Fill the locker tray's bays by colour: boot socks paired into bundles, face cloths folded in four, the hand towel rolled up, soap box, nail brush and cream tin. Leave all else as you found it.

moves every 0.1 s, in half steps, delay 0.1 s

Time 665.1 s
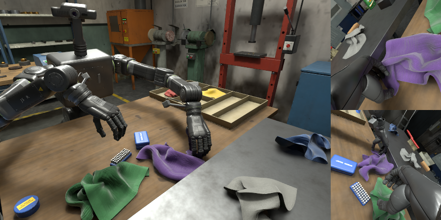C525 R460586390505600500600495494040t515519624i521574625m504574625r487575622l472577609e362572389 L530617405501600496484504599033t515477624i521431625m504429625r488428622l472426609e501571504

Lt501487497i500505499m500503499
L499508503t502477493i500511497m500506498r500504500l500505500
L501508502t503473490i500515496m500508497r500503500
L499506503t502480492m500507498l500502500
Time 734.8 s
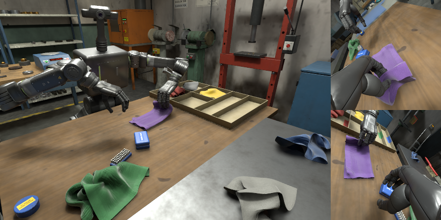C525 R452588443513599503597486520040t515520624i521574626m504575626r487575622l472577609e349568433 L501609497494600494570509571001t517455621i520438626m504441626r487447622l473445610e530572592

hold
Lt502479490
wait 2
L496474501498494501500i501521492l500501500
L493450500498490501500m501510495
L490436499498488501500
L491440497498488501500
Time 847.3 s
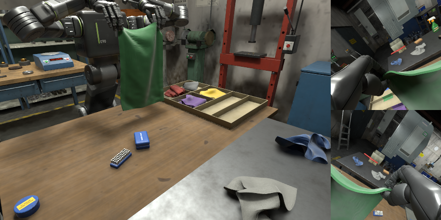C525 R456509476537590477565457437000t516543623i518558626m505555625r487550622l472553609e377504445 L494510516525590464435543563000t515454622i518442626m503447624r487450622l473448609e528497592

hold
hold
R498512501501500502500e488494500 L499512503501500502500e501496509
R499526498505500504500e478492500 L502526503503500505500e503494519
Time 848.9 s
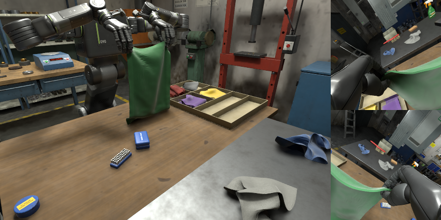C525 R465530466525596488569473433000t516543623i518558626m505555625r487550622l472553609e374513445 L504531507514596475431528567000t515454622i518442626m503447624r487450622l473448609e530507595

R525526476505500504500e511522502 L524526478503500505500e499526496
R525526476503500505500 L525526476503500505500
R525528476503500505500 L527528475503500505500
R524530478505500504500 L525530476505500504500
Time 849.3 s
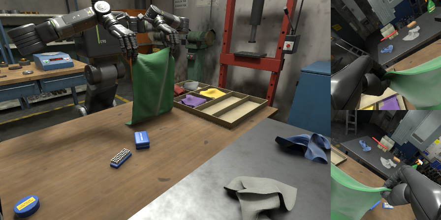C525 R471537460521597492571479432000t516543623i518558626m505555625r487550622l472553609e376517445 L510538501510597479430522568000t515454622i518442626m503447624r487450622l473448609e529511594

R525530479505500504500 L524528478505500504500
R524530478505500504500 L524528478503500505500
R522530476503500505500 L525530476504500507500
R522530476503500505500 L525532476504500507500
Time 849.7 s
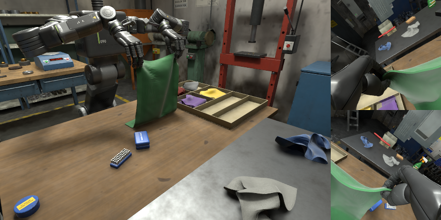C525 R476543456518598495571483432000t516543623i518558626m505555625r487550622l472553609e379520446 L515544497507598482429518568000t515454622i518442626m503447624r487450622l473448609e529514592

R524530478505500504500 L524532475505500504500
R522526479505500504500 L521528477504500502500
R513516487 L513516487501500502500
hold
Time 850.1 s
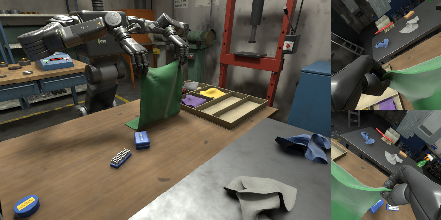C525 R482550450514599499572489431000t516543623i518558626m505555625r487550622l472553609e382522447 L521552491503599486429512569000t515454622i518442626m503447624r487450622l473448609e528517589

hold
R497496502
hold
L498498501
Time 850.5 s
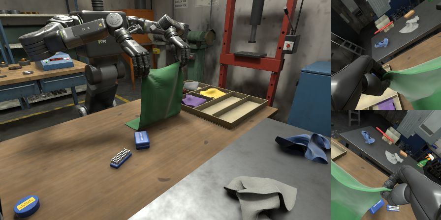C525 R482551449514599499572489431000t516543623i518558626m505555625r487550622l472553609e382523447 L521553490502599486429511569000t515454622i518442626m503447624r487450622l473448609e528518588

R500498500
R500498500
hold
hold
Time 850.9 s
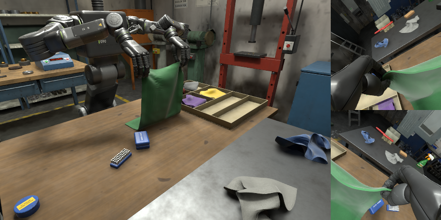C525 R483551449514599499572489431000t516543623i518558626m505555625r487550622l472553609e382523447 L521553490502599486429511569000t515454622i518442626m503447624r487450622l473448609e528518588

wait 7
L498498504
R496498505 L496498505 B502500500
R494498509 L494498509 B505499500
R492498513 L490498511 B507499500
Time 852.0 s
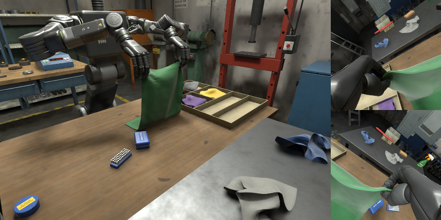C525 R482551449514599499572489431000t516543623i518558626m505555625r487550622l472553609e382523447 L521553490502599486429512569000t515454622i518442626m503447624r487450622l473448609e528518588

R490500514 L489498512 B508499500
R487498516 L487498516e503490508 B510499500
R485496521e492494498 L484498523e504492509 B512498500
R482496524 L482496524 B513498500
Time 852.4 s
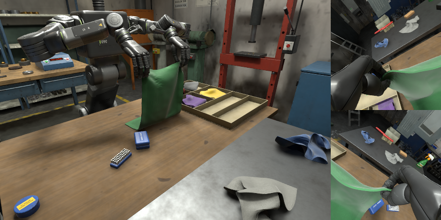C525 R483551449514599499572489431000t516543623i518558626m505555625r487550622l472553609e383523444 L521553490502599486429512569000t515454622i518442626m503447624r487450622l473448609e531517587

R482498524 L482498524 B513498500
R480498525 L480498525 B514498499
R480498528 L480498528 B516498499
R479498526 L480498528 B516498500
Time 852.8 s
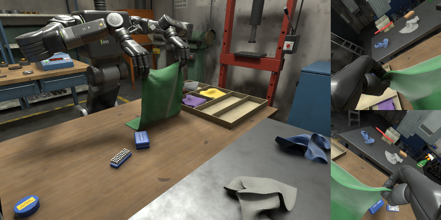C525 R482551449514599499572489431000t516543623i518558626m505555625r487550622l472553609e385522439 L521553490502599486429512569000t515454622i518442626m503447624r487450622l473448609e535517586

R480500528 L481498526501500502500 B516498500
R478498529 L480498528 B516498500
R479498526 L480498528 B516498500
R481496526 L479498526 B515498500
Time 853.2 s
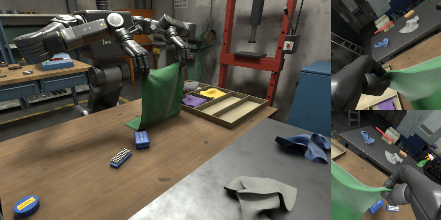C525 R482551449514599499572489431000t516543623i518558626m505555625r487550622l472553609e387523433 L521553490502599486429511569000t515454622i518442626m503447624r487450622l473448609e540518583

R482498524 L480498525 B514498500
R482498524 L482498524 B513498500
R484498520 L484498520 B512498500
R486498519 L487498516 B510498499
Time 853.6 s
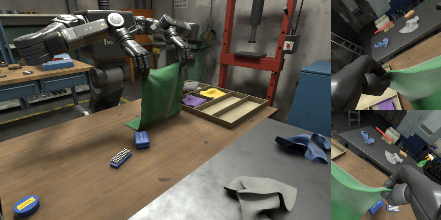C525 R483551449514599499572489431000t516543623i518558626m505555625r487550622l472553609e390523429 L521553490502599486429511569000t515454622i518442626m503447624r487450622l473448609e544518581

R488498515 L488496515 B509499499
R492498513 L492496513 B507499500
R494496509 L492498510 B505500500
R495496508
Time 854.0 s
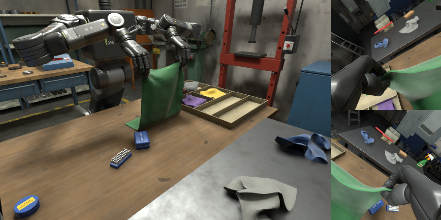C525 R483551448514599499572489431000t516543623i518558626m505555625r487550622l472553609e392524425 L521553489502599486429511569000t515454622i518442626m503447624r487450622l473448609e546518579

hold
hold
hold
hold
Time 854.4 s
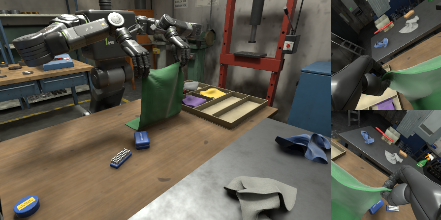C525 R482551449514599499572489431000t516543623i518558626m505555625r487550622l472553609e392524425 L521553490502599486429511569000t515454622i518442626m503447624r487450622l473448609e547518578

hold
hold
hold
hold
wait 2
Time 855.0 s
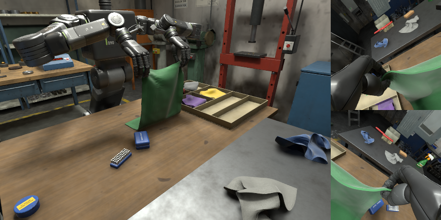C525 R483551448514599499572489431000t516543623i518558626m505555625r487550622l472553609e392524425 L521553489502599486429511569000t515454622i518442626m503447624r487450622l473448609e547518578

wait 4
R513508494501500502500 L515508493503500501500
R529520486505500504500 L530520483507500503500
R537528480508500505500 L538528478508500505500
R536526479507500503500 L540526477507500503500
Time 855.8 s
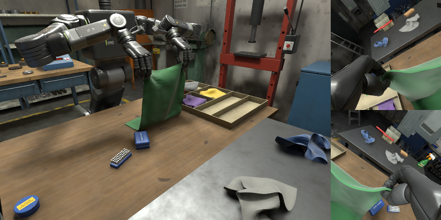C525 R485553447513599501572491431000t516543623i518558626m505555625r487550622l472553609e394525425 L524555488501599489429509569000t515454622i518442626m503447624r487450622l473448609e546519578

R535526477505500504500 L540524477507500503500
R535524477505500504500 L538524478507500503500
R535524477505498504500 L535524477508500502500
R534526478505500504500 L534526475507500500500
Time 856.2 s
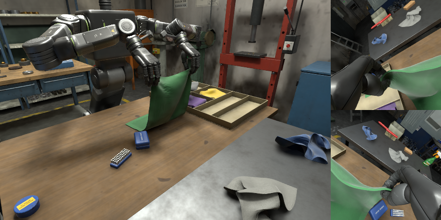C525 R493559442509599505572497431000t516543623i518558626m505555625r487550622l472553609e399527427 L533561483498600494428503570000t515454622i518442626m503447624r487450622l473448609e546521576

R531528478504500502500 L531526475504500499500
R528528477504500499500 L529528479504500499500e496502479
R525528476 L525530479506500498500
R521530477502500499500 L522530476
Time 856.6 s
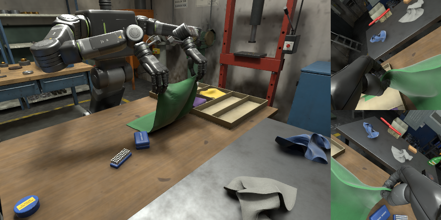C525 R500566437507599509573501431000t516543623i518558626m505555625r487550622l472553609e403529428 L540567478498600499428499570000t515454622i518442626m503447624r487450622l473448609e545522571

R521532477503500501500e515506505 L522532476503500498500
R522532476503500501500 L525530476505500497500
R524530475503500501500 L526528474506500498500
R524532475503500501500 L526528474504500499500
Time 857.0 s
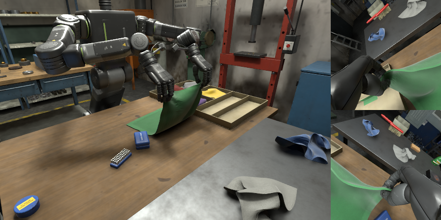C525 R505572433506599511573503431000t516543623i518558626m505555625r487550622l472553609e406531429 L544573473499600502428497570000t515454622i518442626m503447624r487450622l473448609e544524566

R522530476 L524530475504500499500
R521530477502502499500 L522532476503500498500
R521528477499500496500 L521530477501500494500
R521528477496500493500 L519530478498502489500
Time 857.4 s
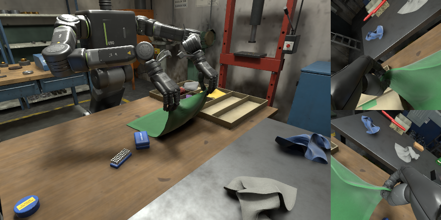C525 R511580427506599513573505431000t516543623i518558626m505555625r487550622l472553609e410534431 L551581467499600507428495570000t515454622i518442626m503447624r487450622l473448609e541526560

R519528478493500493500 L517528479495500489500
R517528479493500493500 L517528479493500490500
R516528477493500493500 L516530477495500492500
R517528479493500493500 L516530477496500491500e486510475
